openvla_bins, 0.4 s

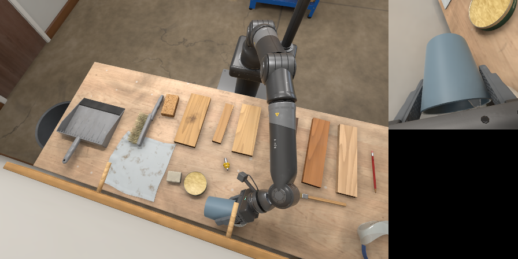R 102 285 753, -71 43 56, 40 -41 82, 83. Camera 1812, -8 -39 -92

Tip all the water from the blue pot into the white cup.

131 128 125 134 108 136 171
